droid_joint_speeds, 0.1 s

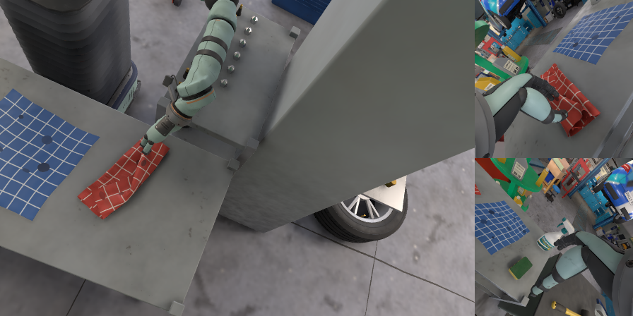R joints 141 45 -91 110 -110 93 -114, 404 23 1200, 0 0 -100, 100 0 0, 81, tips 13 -10 103, 18 89 104, 3 90 105. L joints 1 86 2 85 126 -62 -12, 445 536 948, -1 -10 -99, -95 30 -2, 30, tips 13 -18 104, 18 -60 105, 3 -62 105. Torso joints 250. Camera 775 656 1765, -43 11 -90, -33 90 27

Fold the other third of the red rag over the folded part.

[0.00, 0.00, 0.00, 0.00, 0.00, 0.00, 0.00, 0.00, 0.000, 0.000, 0.000, 0.000, 0.000, 0.000, 0.000, 0.000, 0.000, -0.01, 0.00, 0.01, 0.00, 0.00, 0.00, 0.00, 0.54, 0.000, 0.000, 0.000, 0.000, 0.000, 0.000, 0.000, 0.000, 0.000, 0.000]
